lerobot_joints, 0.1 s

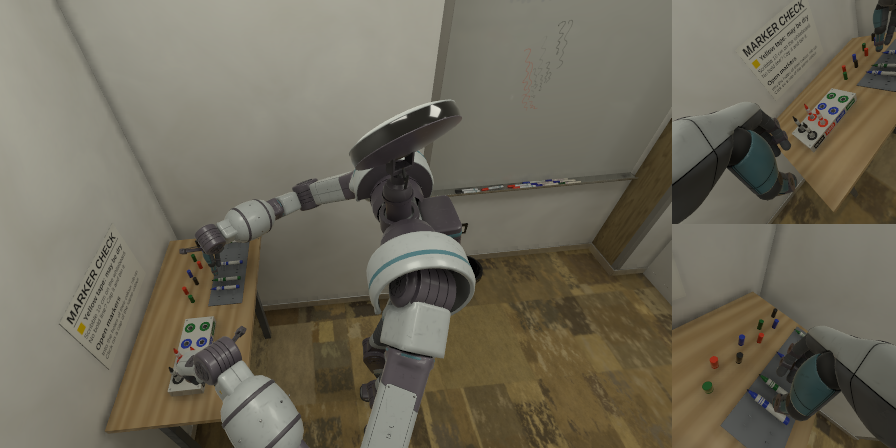R joints 50 39 -49 99 27 -109 116, 685 -284 935, 8 17 -98, 21 -97 -15, 30, tips 21 33 153, 34 84 155, 9 83 155. L joints 36 53 -31 124 47 -77 28, 581 227 1045, 0 0 -100, -94 34 0, 40, tips 21 -28 153, 34 -88 154, 9 -88 154. Torso joints 568. Base. Camera 189 689 2056, -1 -72 -69, -100 6 -5
{"right_j1.pos": 49.7, "right_j2.pos": 39.2, "right_j3.pos": -49.3, "right_j4.pos": 98.8, "right_j5.pos": 27.3, "right_j6.pos": -108.9, "right_j7.pos": 116.2, "right_grip.pos": 25, "right_thumb_x.pos": 21.0, "right_thumb_y.pos": 33.1, "right_thumb_z.pos": 153.4, "right_index_x.pos": 33.7, "right_index_y.pos": 83.6, "right_index_z.pos": 154.8, "right_middle_x.pos": 9.3, "right_middle_y.pos": 83.0, "right_middle_z.pos": 154.5, "left_j1.pos": 36.3, "left_j2.pos": 52.9, "left_j3.pos": -31.4, "left_j4.pos": 124.4, "left_j5.pos": 46.9, "left_j6.pos": -77.5, "left_j7.pos": 28.1, "left_grip.pos": 33, "left_thumb_x.pos": 21.3, "left_thumb_y.pos": -28.0, "left_thumb_z.pos": 153.3, "left_index_x.pos": 33.9, "left_index_y.pos": -88.2, "left_index_z.pos": 154.4, "left_middle_x.pos": 9.3, "left_middle_y.pos": -87.9, "left_middle_z.pos": 154.3, "t1.pos": 567.7, "forward.pos": 0.0, "left.pos": 0.0, "turn_left.pos": 0.0}

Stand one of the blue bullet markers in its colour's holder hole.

{"right_j1.pos": 53.8, "right_j2.pos": 36.5, "right_j3.pos": -55.8, "right_j4.pos": 93.5, "right_j5.pos": 26.8, "right_j6.pos": -114.7, "right_j7.pos": 120.6, "right_grip.pos": 25, "right_thumb_x.pos": 21.1, "right_thumb_y.pos": 32.9, "right_thumb_z.pos": 153.4, "right_index_x.pos": 33.7, "right_index_y.pos": 84.1, "right_index_z.pos": 154.9, "right_middle_x.pos": 9.3, "right_middle_y.pos": 83.0, "right_middle_z.pos": 154.6, "left_j1.pos": 36.3, "left_j2.pos": 52.9, "left_j3.pos": -31.3, "left_j4.pos": 124.3, "left_j5.pos": 47.0, "left_j6.pos": -77.4, "left_j7.pos": 28.0, "left_grip.pos": 34, "left_thumb_x.pos": 21.5, "left_thumb_y.pos": -28.0, "left_thumb_z.pos": 153.3, "left_index_x.pos": 33.8, "left_index_y.pos": -87.6, "left_index_z.pos": 154.7, "left_middle_x.pos": 9.3, "left_middle_y.pos": -87.4, "left_middle_z.pos": 154.2, "t1.pos": 567.4, "forward.pos": -0.2, "left.pos": 0.1, "turn_left.pos": 0.0}
